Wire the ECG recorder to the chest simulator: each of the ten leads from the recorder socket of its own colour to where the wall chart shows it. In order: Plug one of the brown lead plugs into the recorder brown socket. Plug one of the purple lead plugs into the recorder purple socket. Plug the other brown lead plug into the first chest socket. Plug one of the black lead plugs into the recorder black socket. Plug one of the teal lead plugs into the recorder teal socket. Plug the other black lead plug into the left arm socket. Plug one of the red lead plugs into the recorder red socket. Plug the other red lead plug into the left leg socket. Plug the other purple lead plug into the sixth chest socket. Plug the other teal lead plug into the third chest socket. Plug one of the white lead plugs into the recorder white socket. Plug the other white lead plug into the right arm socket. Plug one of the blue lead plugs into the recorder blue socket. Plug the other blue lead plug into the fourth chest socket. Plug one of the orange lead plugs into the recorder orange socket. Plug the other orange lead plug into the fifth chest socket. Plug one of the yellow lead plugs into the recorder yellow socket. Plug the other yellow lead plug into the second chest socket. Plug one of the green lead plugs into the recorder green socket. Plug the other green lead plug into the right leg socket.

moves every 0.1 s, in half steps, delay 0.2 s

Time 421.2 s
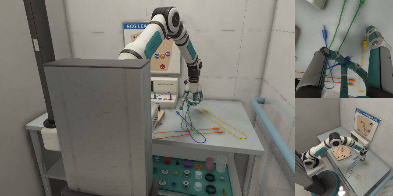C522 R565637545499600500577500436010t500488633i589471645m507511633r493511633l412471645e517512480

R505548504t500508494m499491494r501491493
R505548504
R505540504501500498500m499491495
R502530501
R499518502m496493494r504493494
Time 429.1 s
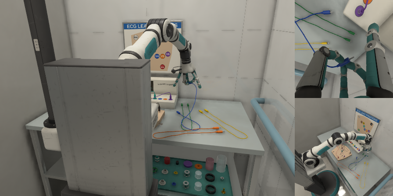C522 R565611585524597508548481586009t500487631i595469643m507511631r493510631l411471645e507521492

R483498569513474472500
R478504547507488485500
R486502522504496495500
hold
hold
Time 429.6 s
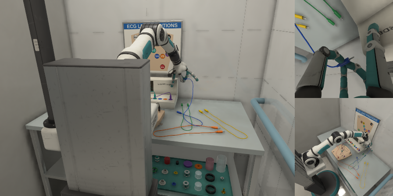C522 R561611603541588522523466591009t500487631i595469643m507511631r493510631l411471645e501526497

hold
hold
hold
hold
Ri504499497m499498500l496499498
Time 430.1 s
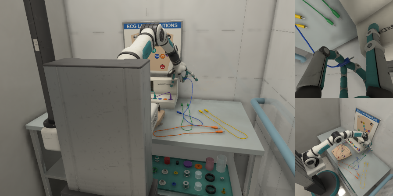C522 R561611603541588523523466591009t500487631i595469643m507511631r493510631l411471645e501525497

Rm503504500l490497495
Rl489497494
Rm506507505l490497494
Ri504498497m504501503l493498495
Rt500508494m501497502r505490493l493498495
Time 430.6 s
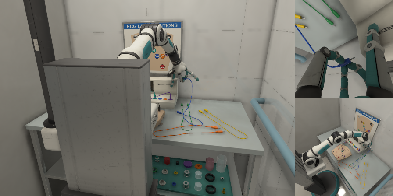C522 R561611603541588523523466591012t500489630i594470644m509515632r493512631l401468640e501525497

Rt500507495m499497501r505489492l493498495
Rm497497501l494498495
Rm496497501l495498495
hold
hold
